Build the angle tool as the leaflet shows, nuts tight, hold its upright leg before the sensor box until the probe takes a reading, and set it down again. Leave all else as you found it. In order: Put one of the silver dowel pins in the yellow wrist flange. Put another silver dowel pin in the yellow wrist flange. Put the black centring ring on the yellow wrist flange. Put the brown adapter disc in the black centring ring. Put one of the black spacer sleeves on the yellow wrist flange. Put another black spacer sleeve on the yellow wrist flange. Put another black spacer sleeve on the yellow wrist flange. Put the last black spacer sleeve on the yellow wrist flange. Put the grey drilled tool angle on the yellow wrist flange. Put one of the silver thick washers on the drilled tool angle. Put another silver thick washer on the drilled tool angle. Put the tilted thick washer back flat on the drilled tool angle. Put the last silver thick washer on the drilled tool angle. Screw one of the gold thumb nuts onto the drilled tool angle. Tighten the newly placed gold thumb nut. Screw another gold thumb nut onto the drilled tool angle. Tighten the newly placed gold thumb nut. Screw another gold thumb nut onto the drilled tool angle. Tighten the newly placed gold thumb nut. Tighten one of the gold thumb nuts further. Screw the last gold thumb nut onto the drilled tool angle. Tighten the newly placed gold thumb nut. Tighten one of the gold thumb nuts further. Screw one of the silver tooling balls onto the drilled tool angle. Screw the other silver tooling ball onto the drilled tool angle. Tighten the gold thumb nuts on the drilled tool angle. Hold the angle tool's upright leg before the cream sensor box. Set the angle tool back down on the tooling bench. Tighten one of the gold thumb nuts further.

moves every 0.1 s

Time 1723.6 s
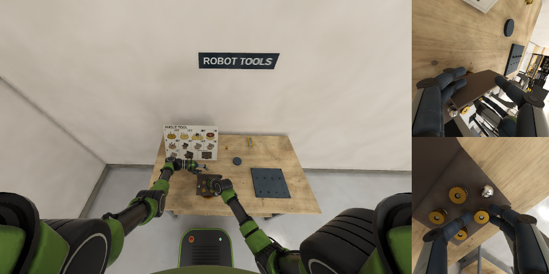C551 R509739323500600500575500434030t500476645i512523647m488523647e557658236 L494728354571571501571429502050t500534645i512467647m488467647e443650283 E500552

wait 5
R500499499500494500500
R500498499500487500500
R499498499500481500500
R499498499500478500500
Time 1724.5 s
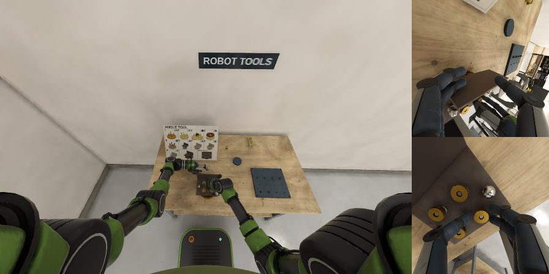C551 R509739323500600500582500443030t500476645i512523647m488523647e557658237 L494728354571571501571429502050t500534645i512467647m488467647e443650283 E500552

R499499498500477500500
R500499498500478500500
R500499498500484501500
hold
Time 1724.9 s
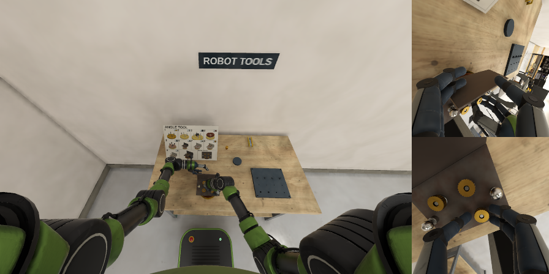C551 R508739323501600500593500463030t500476645i512523647m488523647e556659239 L494728354571571501571429502050t500534645i512467647m488467647e443650282 E500552

hold
hold
hold
Rt500503501i500496500m500495500
Rt500504501i500495500m500494500
